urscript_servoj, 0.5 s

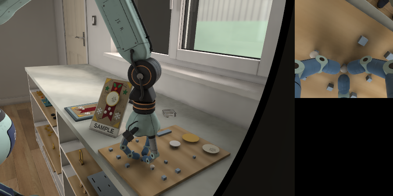R joints 38 41 105 12 27 -141, 356 -307 18, 0 0 -100, -5 100 0, 13, tips 0 -15 132, 12 7 133, -13 7 132. Torso joints 258. Base. Camera 60 -740 373, 55 78 -31, 83 -56 4
servoj([0.6632, 0.7243, 1.8366, 0.2127, 0.4669, -2.4676])
rq_move(231)
set_thumb([0.000, -0.015, 0.132])
set_index([0.012, 0.007, 0.133])
set_middle([-0.013, 0.007, 0.132])
set_torso([0.258])
set_base([0.000, 0.000, 0.0000])

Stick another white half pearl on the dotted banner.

servoj([0.6631, 0.7249, 1.8356, 0.2124, 0.4677, -2.4672])
rq_move(254)
set_thumb([0.000, -0.009, 0.132])
set_index([0.007, 0.004, 0.133])
set_middle([-0.007, 0.004, 0.133])
